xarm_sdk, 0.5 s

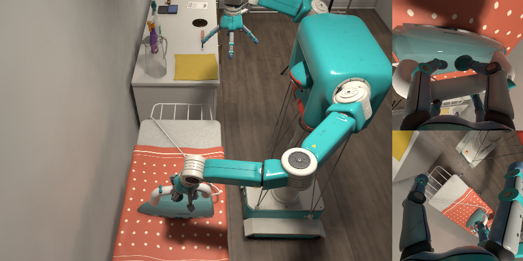R 419 3 1300, 0 0 -100, 0 100 0, 126, tips 0 -73 123, 96 0 108, 0 72 123, -96 0 108. L 585 436 990, 21 -24 -95, 58 81 -7, 55, tips 0 35 123, 34 0 123, 0 -34 123, -34 0 123. Camera 518 1000 1944, 2 -66 -75, -100 -2 -1
right.set_servo_cartesian([419.4, 3.2, 1300.0, -180.0, -0.1, -180.0])
right.set_gripper_position(850)
right.move_thumb(0.0, -72.6, 123.2)
right.move_index(96.3, 0.0, 108.4)
right.move_middle(0.0, 72.4, 123.3)
right.move_ring(-96.3, 0.0, 108.4)
left.set_servo_cartesian([584.8, 436.0, 990.2, -175.8, 18.1, 145.7])
left.set_gripper_position(369)
left.move_thumb(0.0, 34.6, 123.2)
left.move_index(33.6, 0.0, 123.4)
left.move_middle(0.0, -33.6, 123.4)
left.move_ring(-33.6, 0.0, 123.5)

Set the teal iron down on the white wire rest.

right.set_servo_cartesian([419.3, 3.3, 1300.0, -180.0, 0.0, -179.9])
right.move_thumb(0.0, -72.5, 123.2)
right.move_index(96.6, 0.0, 108.9)
right.move_ring(-96.6, 0.0, 108.9)
left.set_gripper_position(235)
left.move_thumb(0.0, 24.8, 123.2)
left.move_index(22.4, 0.0, 123.5)
left.move_middle(0.0, -22.4, 123.5)
left.move_ring(-22.4, 0.0, 123.5)
